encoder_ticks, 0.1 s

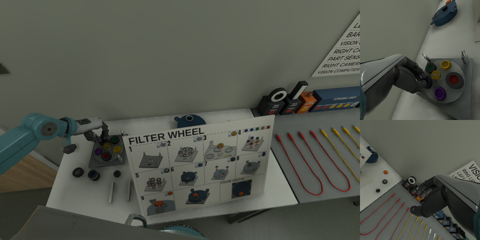R joints 41 56 5 99 70 -98 -12, 471 -438 343, 0 0 -100, 92 39 0, 34, tips 15 22 124, 24 71 125, 6 71 125. L joints -7 55 -4 105 59 -48 -12, 406 389 53, 0 0 -100, -92 38 0, 3, tips 16 -39 122, 24 -57 124, 6 -57 124. Torso joints 370. Base. Head 10 52. Camera 122 13 619, 60 11 -79, 18 -98 0
2512,2686,2099,3171,2850,929,1916,34,15,22,124,24,71,125,6,71,125,1969,2676,2007,3237,2723,1507,1917,3,16,-39,122,24,-57,124,6,-57,124,370,0,0,2048,2166,2641

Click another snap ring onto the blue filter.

2514,2685,2098,3171,2849,929,1916,34,15,22,125,23,71,125,6,72,126,1974,2668,1998,3225,2721,1515,1908,1,16,-44,121,23,-55,124,6,-54,123,370,0,0,2048,2165,2641
